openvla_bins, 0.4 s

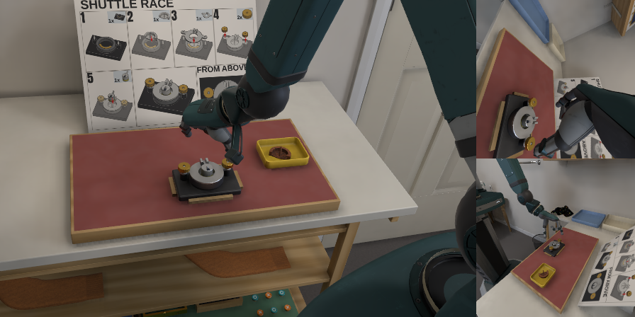R -53 -31 926, 8 46 88, -87 -39 29, 55, tips 15 -1 125, 15 96 126, 6 43 75. Base. Camera 689, 9 -78 -62

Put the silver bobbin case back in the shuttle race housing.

135 109 106 128 128 128 191 128 127 127 128 128 128 128 128 128 128 128 128
